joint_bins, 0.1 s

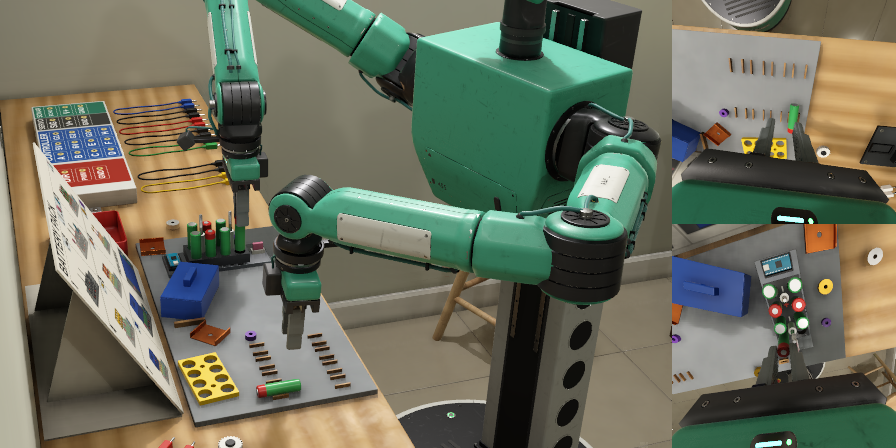R joints -49 139 45 122 109 -62 87, 480 -211 956, 0 0 -100, -37 -93 0, 17. L joints 97 35 -96 98 -85 83 39, 606 133 950, 2 -6 -100, 40 92 -5, 27. Torso joints 579. Camera 1294 1138 1767, -53 -71 -46, -81 59 3

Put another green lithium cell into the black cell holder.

128 128 128 128 128 128 128 0 126 128 126 127 126 128 132 62 128
